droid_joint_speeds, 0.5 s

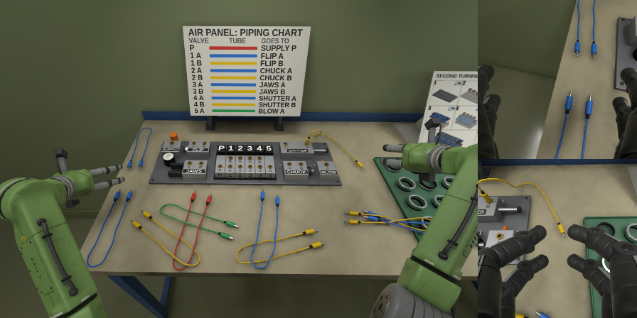R joints 38 -16 84 59 60 -102 92, 580 -436 176, 77 0 -64, 1 -100 0, 21, tips 18 -18 147, 18 19 146, -18 19 146, -18 -18 147. L joints 34 -31 76 81 46 -94 99, 540 419 121, 75 15 -64, 20 -98 0, 126, tips 18 74 147, 18 -74 147, -18 -74 147, -18 74 147. Torso joints 667. Base. Head 0 46. Camera 113 0 636, 70 0 -72, 0 -100 0

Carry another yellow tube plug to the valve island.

[0.01, -0.01, 0.01, 0.01, 0.01, -0.01, 0.00, 0.83, 0.000, 0.000, 0.000, 0.000, 0.000, 0.000, 0.000, 0.000, 0.000, 0.000, 0.000, 0.000, 0.00, -0.01, 0.00, 0.01, 0.01, 0.00, 0.00, 0.00, 0.000, 0.000, 0.000, 0.000, 0.000, 0.000, 0.000, 0.000, 0.000, 0.000, 0.000, 0.000, 0.000, 0.127, 0.003, 0.000, 0.00, 0.00]
